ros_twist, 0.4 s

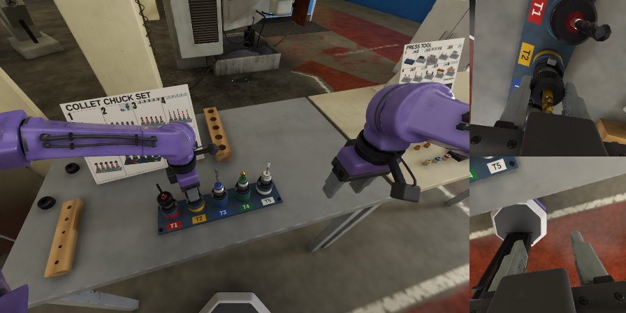R 356 -248 1104, 1 0 -100, 19 -98 0, 59. L 427 131 978, -1 0 -100, 92 39 0, 43. Base. Head 0 49. Camera 128 0 1472, 66 0 -75, 0 -100 0

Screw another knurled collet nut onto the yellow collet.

right_twist: {linear: {x: 0.000, y: 0.000, z: 0.000}, angular: {x: 0.00, y: 0.00, z: 0.00}}
right_gripper: {position: 0.059}
left_twist: {linear: {x: 0.000, y: 0.000, z: 0.000}, angular: {x: 0.00, y: 0.00, z: -0.16}}
left_gripper: {position: 0.038}
cmd_vel: {linear: {x: 0.000, y: 0.000}, angular: {z: 0.000}}
head: {pan: 0.00, tilt: 0.00}
